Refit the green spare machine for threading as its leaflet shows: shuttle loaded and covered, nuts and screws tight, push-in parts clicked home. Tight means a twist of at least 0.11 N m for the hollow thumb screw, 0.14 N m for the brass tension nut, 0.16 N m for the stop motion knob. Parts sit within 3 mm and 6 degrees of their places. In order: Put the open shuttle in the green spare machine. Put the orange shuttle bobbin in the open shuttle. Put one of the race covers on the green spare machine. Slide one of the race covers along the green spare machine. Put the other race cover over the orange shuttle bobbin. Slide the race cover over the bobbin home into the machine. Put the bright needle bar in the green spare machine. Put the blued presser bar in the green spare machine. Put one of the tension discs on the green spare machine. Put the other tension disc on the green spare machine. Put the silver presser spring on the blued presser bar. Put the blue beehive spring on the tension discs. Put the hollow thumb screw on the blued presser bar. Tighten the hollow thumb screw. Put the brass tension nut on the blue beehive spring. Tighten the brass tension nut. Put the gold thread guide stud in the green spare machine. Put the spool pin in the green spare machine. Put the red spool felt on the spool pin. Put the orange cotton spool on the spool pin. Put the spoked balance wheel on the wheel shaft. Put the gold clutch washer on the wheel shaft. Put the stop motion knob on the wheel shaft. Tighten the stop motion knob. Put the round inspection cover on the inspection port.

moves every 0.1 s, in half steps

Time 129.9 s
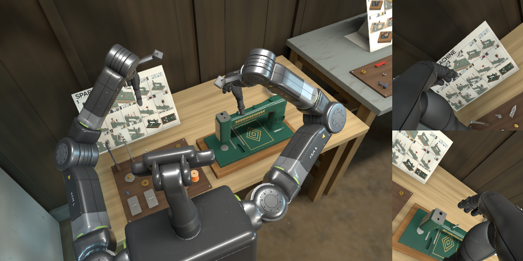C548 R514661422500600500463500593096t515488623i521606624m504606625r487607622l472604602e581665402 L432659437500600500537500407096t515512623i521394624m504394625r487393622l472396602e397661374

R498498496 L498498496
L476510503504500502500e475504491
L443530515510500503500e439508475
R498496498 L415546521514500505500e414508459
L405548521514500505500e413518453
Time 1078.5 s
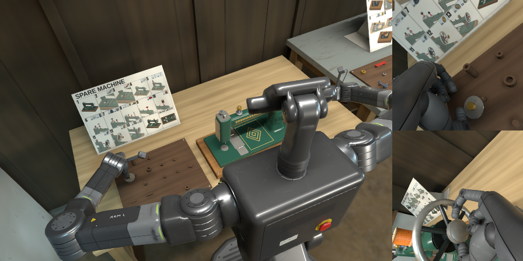C548 R582713479409500458461531586014t501526606i531566607m506545570r491540563l479540556e659672413 L403746416500600500537500407015t517474606i517431607m506457574r490460566l479461560e406671319

Rt506506499i496494498
Rt507505499i496495498
Rt508504499i495496498
Rt509504499i494496498
Rt509504498i493496498
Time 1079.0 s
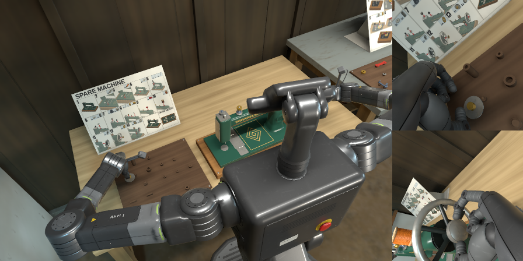C548 R582713479409500458461531586015t506526607i528568608m506545570r491540563l479540556e659672413 L404746416500600500537500407015t517474606i517431607m506457574r490460566l479461560e406671319

Rt510504497i493495497
Rt509504497i493494497
Rt508504497i494493497
Rt506505497
Rt502498499i498500499
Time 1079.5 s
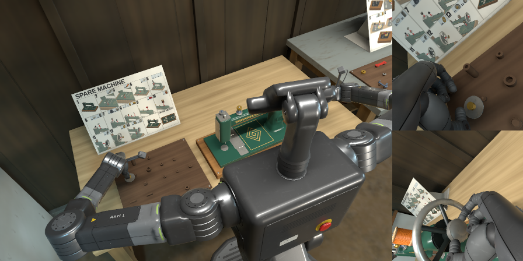C548 R582713479409500459461531586020t516523607i517571608m506545570r491540563l479540556e659672413 L403746416500600500537500407015t517474606i517431607m506457574r490460566l479461560e406671319

Rt501496500i500504500
Rt499496500i501504500
Rt495498500i505502500
Rt489501500i511499500
Rt486503500i514496500
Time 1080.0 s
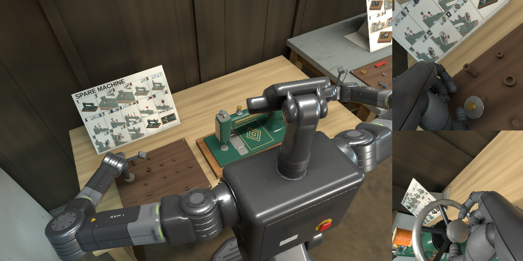C548 R582713479409500459461531586025t512520607i522575608m506545570r491540563l479540556e659672413 L403746416500600500537500407015t517474606i517431607m506457574r490460566l479461560e406671319

Rt488504500i511495500
Rt494506499i504494499
Rt501508499i498492499
Rt505510499i495491498
Rt507507499
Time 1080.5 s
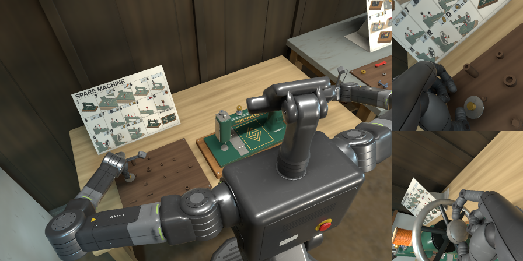C548 R582713479409500458461531586014t502527607i531566607m506545570r491540563l479540556e659672413 L403746416500600500537500407015t517474606i517431607m506457574r490460566l479461560e406671319

Ri496495498
Rt507505499
Rt508504498i494495497
Rt509504497i493496497
Rt510504497i493495497
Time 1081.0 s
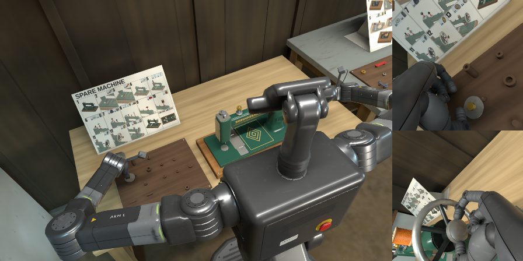C548 R582713479409500458461531586016t507526608i526569608m506545570r491540563l479540556e659672413 L404746416500600500537500407015t517474606i517431607m506457574r490460566l479461560e406671319

Rt509504497i493494497
Rt508505497i494493497
Rt507505497
Rt503498499i497500499
Rt501497500i499503500
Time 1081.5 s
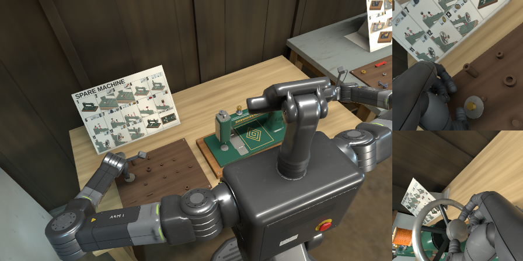C548 R582713479409500459461531586019t516524607i517571608m506545570r491540563l479540556e659672413 L403746416500600500537500407015t517474606i517431607m506457574r490460566l479461560e406671319

Rt501496500i500505500
Rt497497500i503503500
Rt492499500i509501500
Rt486502500i513497500
Rt486504500i513495500
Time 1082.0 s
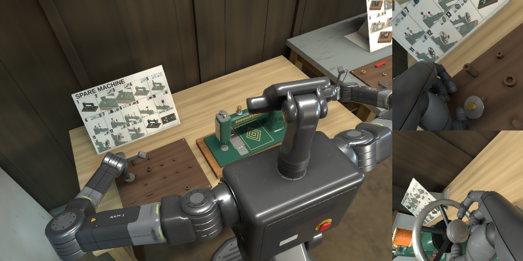C548 R582713479409500458461531586025t509520607i525574608m506545570r491540563l479540556e659672413 L403746416500600500537500407015t517474606i517431607m506457574r490460566l479461560e406671319

Rt492505499i508494499
Rt499507499i501493499
Rt504509499i496491498
Rt505509499i495492498
Rt506506499
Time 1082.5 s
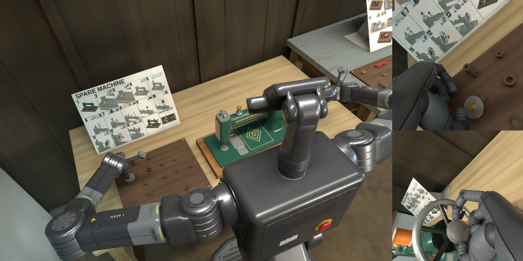C548 R582713479409500458461531586013t502527606i531566607m506545570r491540563l479540556e659672413 L403746416500600500537500407015t517474606i517431607m506457574r490460566l479461560e406671319

Rt507505499i496496498
Rt508504499i495496498
Rt508504498i493496498
Rt510503498i493496498
Rt510503497i493495497
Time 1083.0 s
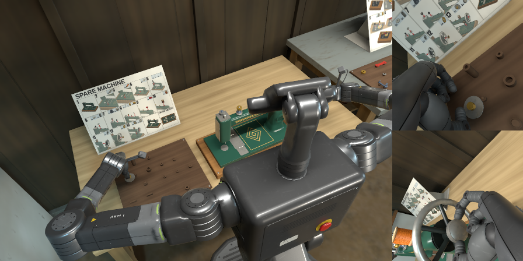C548 R583713479409500458461531586016t507527608i526569608m506545570r491540563l479540556e659672413 L404746416500600500537500407015t517474606i517431607m506457574r490460566l479461560e406671319

Rt509504497i493494497
Rt508504497
hold
Rt502497499i498501500
Rt501496499i499504500
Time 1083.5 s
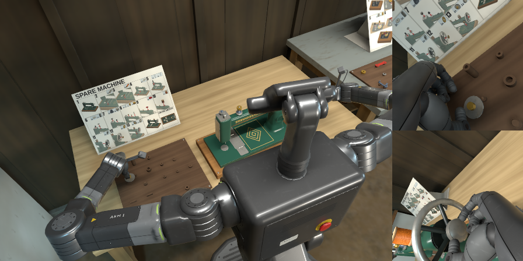C548 R582713479409500458461531586020t517523607i517571608m506545570r491540563l479540556e659672413 L404746416500600500537500407015t517474606i517431607m506457574r490460566l479461560e406671319

Rt499496500i501504500
Rt494498500i507502500
Rt488501500i512499500
Rt485503500i514496500
Rt489504500i510495500
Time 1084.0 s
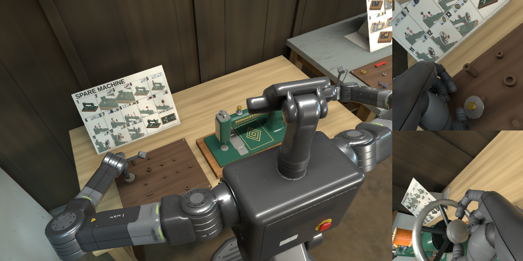C548 R582713479409500458461531586023t506521606i528573608m506545570r491540563l479540556e659672413 L403746416500600500537500407015t517474606i517431607m506457574r490460566l479461560e406671319

Rt496506500i503493499
Rt502509499i497491498
Rt505510499i495491498
Rt506507499
Rt506505499i496495498
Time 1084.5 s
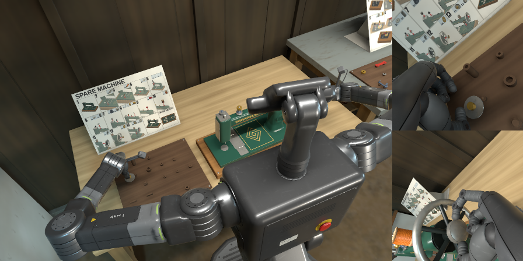C548 R582713479409500458461531586013t502527607i531566607m506545570r491540563l479540556e659672413 L403746416500600500537500407015t517474606i517431607m506457574r490460566l479461560e406671319

Rt507504499i495496498
Rt508504498i494496497
Rt509504498i493496498
Rt510504497i493495497
Rt509504497i493494497
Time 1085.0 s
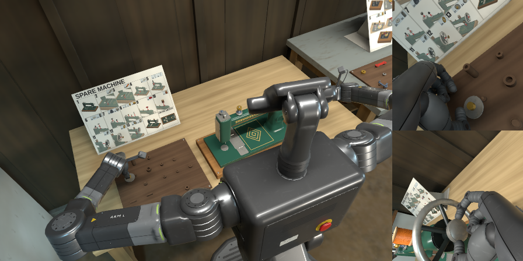C548 R583713479409500458461531586016t508526607i525570608m506545570r491540563l479540556e659672413 L404746416500600500537500407015t517474606i517431607m506457574r490460566l479461560e406671319

Rt509504497i495493497
Ri496492497
Rt503498499i497500499
Rt501496499i499503499
Ri500504500
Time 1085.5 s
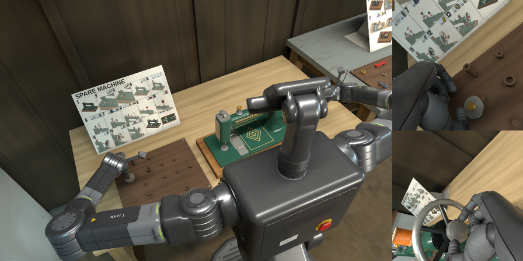C548 R582713479409500458461531586022t517522607i517572607m506545570r491540563l479540556e659672413 L403746416500600500537500407015t517474606i517431607m506457574r490460566l479461560e406671319

Rt496498500i504503500
Rt490500500i510500500
Rt486502500i514496500
Rt487504500i513495500
Rt493505500i506494500
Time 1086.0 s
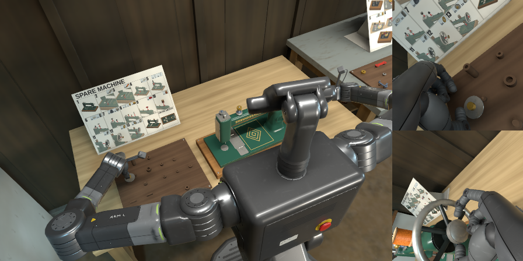C548 R582713479409500458461531586022t503522606i531572607m506545570r491540563l479540556e659672413 L403746416500600500537500407015t517474606i517431607m506457574r490460566l479461560e406671319

Rt500508500i499493499
Rt505509499i495491498
Rt506507499
Rt506506499i496495498
Rt507505499
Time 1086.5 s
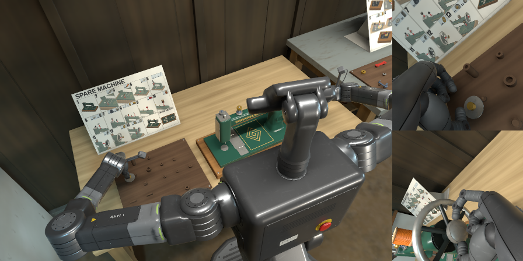C548 R582713479409500459461531586014t503527607i530567607m506545570r491540563l479540556e659672413 L403746416500600500537500407015t517474606i517431607m506457574r490460566l479461560e406671319

Rt508505499i495495498
Rt509504498i494496498
Rt509504497i492495497
Rt509504497i492495497
Rt509505497i494493497
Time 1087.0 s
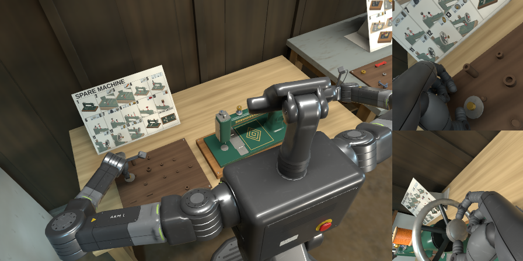C548 R582713479409500459461531586018t511525608i522571608m506545570r491540563l479540556e659672413 L404746416500600500537500407015t517474606i517431607m506457574r490460566l479461560e406671319

Rt507505497i496492497
Rt503498499i497499499
R498498500t501497499i498502499
Rt501496500i500505500
Rt498497500i502504500
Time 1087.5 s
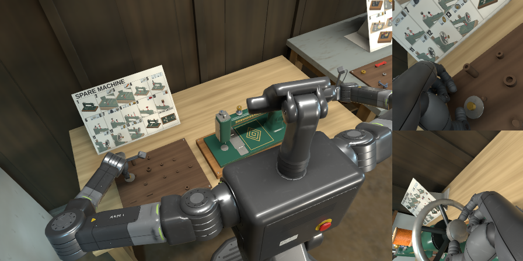C548 R582713479409500459461531586023t517521606i517573607m506545570r491540563l479540556e659672413 L403746416500600500537500407015t517474606i517431607m506457574r490460566l479461560e406671319

Rt493499500i508501500
Rt487502500i512497500
Rt485504500i513495500
Rt490505500i508494500
Rt497506499i502493499
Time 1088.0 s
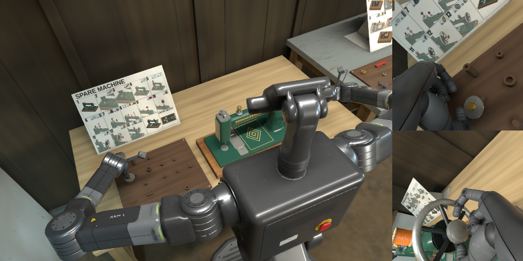C548 R582713479409500458461531586020t501523607i532570608m506545570r491540563l479540556e659672413 L403746416500600500537500407015t517474606i517431607m506457574r490460566l479461560e406671319

Rt504509499i497492498
Rt506509499i496492498
Rt506506499i496495498
Rt507505499
Rt508504499i495496498
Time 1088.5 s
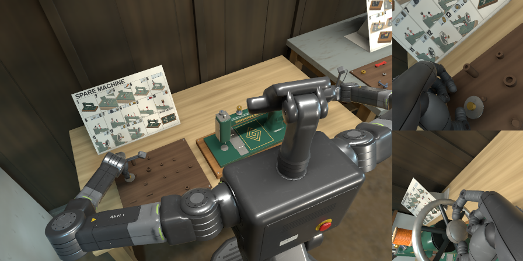C548 R582713479409500458461531586014t503527607i530566607m506545570r491540563l479540556e659672413 L403746416500600500537500407015t517474606i517431607m506457574r490460566l479461560e406671319

Rt508504498i494496498
Rt509503498i493496498
Rt510503497i493495497
Rt509504497i493494497
Rt508504497i494493497
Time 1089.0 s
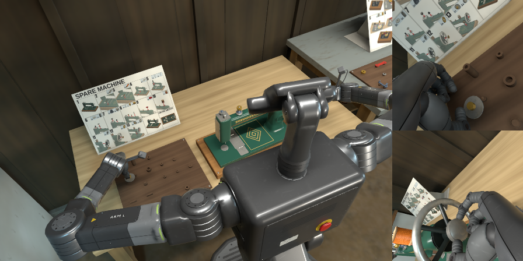C548 R582713479409500458461531586018t513525607i521571608m506545570r491540563l479540556e659672413 L404746416500600500537500407015t517474606i517431607m506457574r490460566l479461560e406671319

Rt506505497
Rt502498499i498501499
Rt501496499i500504500
Rt500496500i501504500
Rt495498500i505503500
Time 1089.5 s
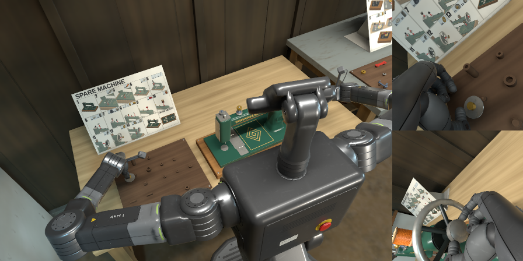C548 R582713479409500459461531586024t517520606i517574607m506545570r491540563l479540556e659672413 L403746416500600500537500407015t517474606i517431607m506457574r490460566l479461560e406671319

Rt489500500i511499500
Rt485503500i514496500
Rt488504500i511494500
Rt495506500i505494500
Rt501508499i498492499
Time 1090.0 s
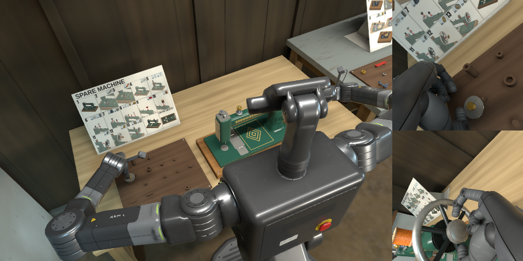C548 R582713479409500458461531586018t501524606i533569607m506545570r491540563l479540556e659672413 L403746416500600500537500407015t517474606i517431607m506457574r490460566l479461560e406671319

Rt505510499i495491498
Rt506507499
Rt506505499i496495498
Rt507504499i495495498
Rt508504498i494496497
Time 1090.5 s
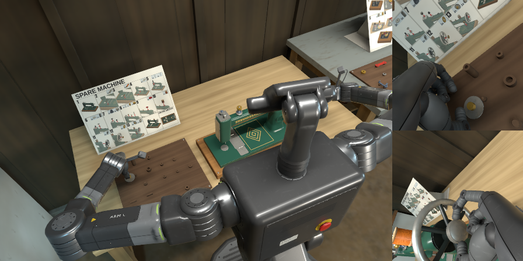C548 R582713479409500458461531586014t503527607i530566608m506545570r491540563l479540556e659672413 L403746416500600500537500407015t517474606i517431607m506457574r490460566l479461560e406671319

Rt509504498i494496497
Rt509504497i493495497
Rt509504497i493494497
Rt509504497i494493497
Rt508505497i496493497
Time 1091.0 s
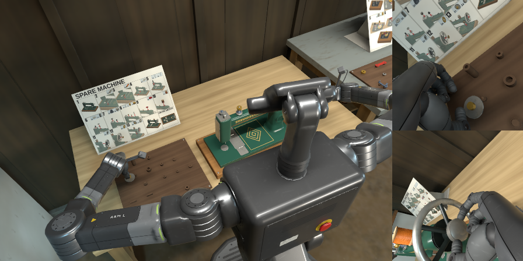C548 R582713479409500458461531586019t513525607i519571608m506545570r491540563l479540556e659672413 L404746416500600500537500407015t517474606i517431607m506457574r490460566l479461560e406671319

Rt503498499i497500499
Rt502497500i499503500
Rt501496500i500504500
Rt497497500i503503500
Rt491499500i509500500
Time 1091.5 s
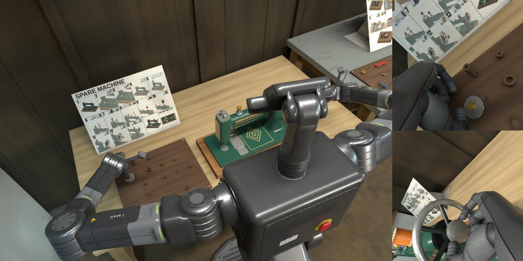C548 R582713479409500459461531586025t516520607i517575608m506545570r491540563l479540556e659672413 L403746416500600500537500407015t517474606i517431607m506457574r490460566l479461560e406671319

Rt486502500i513497500
Rt486504500i513495500
Rt492505499i508494499
Rt499507499i501493499
Rt504509499i496491498
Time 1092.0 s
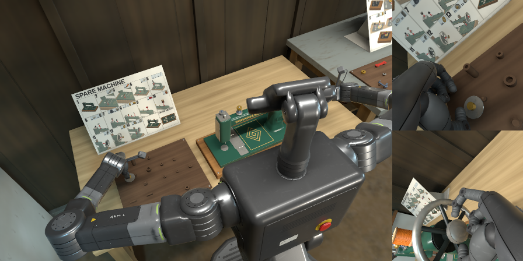C548 R582713479409500458461531586017t501525606i533568607m506545570r491540563l479540556e659672413 L403746416500600500537500407015t517474606i517431607m506457574r490460566l479461560e406671319

Rt505509499i495492498
Rt506506499
Rt507505499i496495498
Rt508504499i494496498
Rt508504498i493496498
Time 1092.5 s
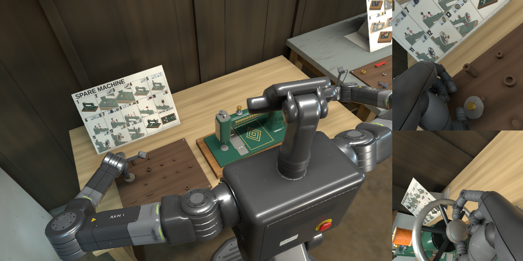C548 R582713479409500459461531586014t505527607i530567608m506545570r491540563l479540556e659672413 L404746416500600500537500407015t517474606i517431607m506457574r490460566l479461560e406671319

Rt509504498i492496498
Rt510504497i493494497
Rt509504497i493493497
Rt508505497
Ri497492497
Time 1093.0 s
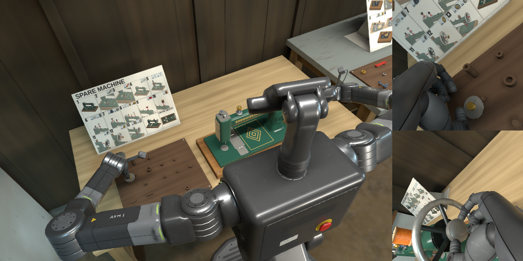C548 R582713479409500459461531586019t516524607i518571608m506545570r491540563l479540556e659672413 L404746416500600500537500407015t517474606i517431607m506457574r490460566l479461560e406671319

Rt501498499i498501499
Rt500496500i499504500
Rt498496500i501505500
Rt494498500i507502500
Rt488501500i512499500
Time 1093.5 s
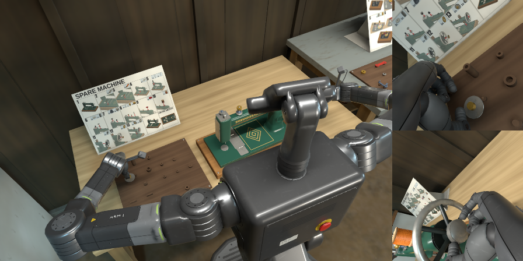C548 R582713479409500459461531586026t515519607i519575608m506545570r491540563l479540556e659672413 L403746416500600500537500407015t517474606i517431607m506457574r490460566l479461560e406671319

Rt485503500i514495500
Rt489505500i510494500
Rt496506499i503493499
Rt503509499i498492498
Rt505510499i495491498
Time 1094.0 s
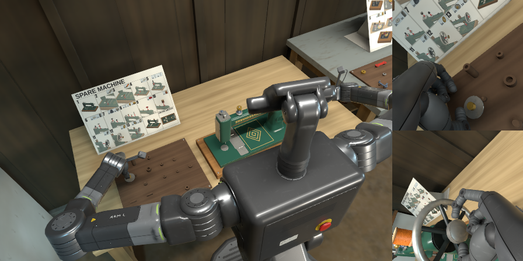C548 R582713479409500458461531586014t501526606i531566607m506545570r491540563l479540556e659672413 L403746416500600500537500407015t517474606i517431607m506457574r490460566l479461560e406671319

Rt506506499i496494498
Rt507505499i496495498
Ri495496498
Rt508504498i494496498
Rt509504498i493496498
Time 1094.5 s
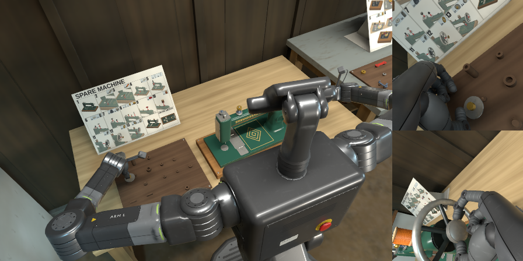C548 R582713479409500458461531586014t504527607i529567608m506545570r491540563l479540556e659672413 L404746416500600500537500407015t517474606i517431607m506457574r490460566l479461560e406671319

Rt510503497i493495497
Rt510504497i493494497
Rt508504497i494493497
Rt506505497
Rt503498499i498500499
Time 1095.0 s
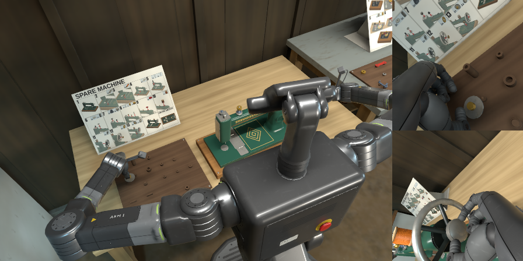C548 R582713479409500459461531586019t515524607i518571608m506545570r491540563l479540556e659672413 L404746416500600500537500407015t517474606i517431607m506457574r490460566l479461560e406671319

Rt502496499i499504499
Rt501496500i500505500
Rt496497500i504503500
Rt490500500i510500500
Rt485502500i513496500
